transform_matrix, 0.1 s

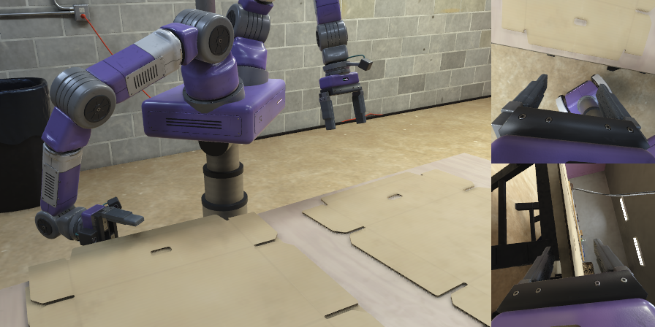R -4 -489 807, 99 -15 0, 0 0 100, 76. L 356 -22 949, 23 -21 -95, -67 -74 0, 94. Camera 455 -1180 1267, -29 89 -35, 95 30 -2
right matrix: 0.147 0.001 0.989 -0.004 0.989 0.000 -0.147 -0.489 0.000 1.000 -0.001 0.807; gripper: 0.076
left matrix: 0.708 -0.667 0.232 0.356 -0.634 -0.745 -0.207 -0.022 0.311 -0.001 -0.950 0.949; gripper: 0.094

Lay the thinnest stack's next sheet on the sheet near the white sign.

right matrix: 0.147 0.001 0.989 -0.004 0.989 0.000 -0.147 -0.489 -0.001 1.000 -0.001 0.807; gripper: 0.036
left matrix: 0.708 -0.667 0.232 0.356 -0.634 -0.745 -0.207 -0.022 0.311 -0.001 -0.950 0.948
